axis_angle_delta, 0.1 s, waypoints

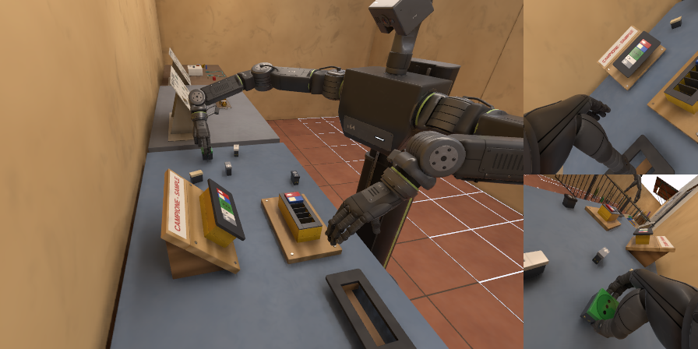R 513 -442 48, 0 0 -100, 28 96 0, 38, tips 13 13 104, 20 64 105, 6 64 105, -8 33 49, -18 33 44. L 500 280 172, 0 0 -100, -91 41 0, 81, tips 13 10 103, 18 -89 104, 3 -90 105, -11 -90 102, -24 -88 86. Base. Camera 888 514 539, -49 -71 -51, -84 54 4

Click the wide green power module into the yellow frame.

right position: -0.6 1.6 4.3; rotation: -0.42 0.21 -0.88 0.4; gripper: 2.4; thumb: 0.2 2.4 -0.5; index: -0.1 -1.3 -0.3; middle: -0.1 -1.2 -0.3; ring: 0.0 0.1 -0.1; little: 0.0 0.0 0.0
left position: 0.0 0.0 0.0; rotation: 0.09 -0.05 0.99 0.4
base: 0.0 0.0 0.0
